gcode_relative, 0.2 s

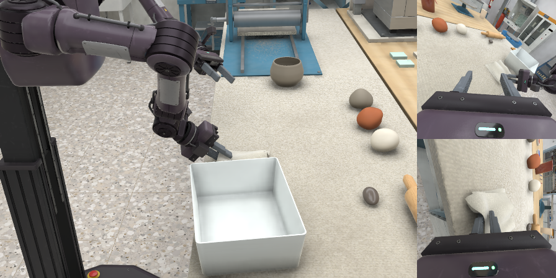R 453 28 22, 72 24 -65, 68 -5 73, 12. L 443 279 161, 62 -69 -37, -58 -72 38, 65. Camera 516 -1153 721, -8 88 -48, 100 7 -5

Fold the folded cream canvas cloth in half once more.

T1 G91 G1 X0.4 Y-0.3 Z0.1 A0.0 B0.0 C0.0 S15.9
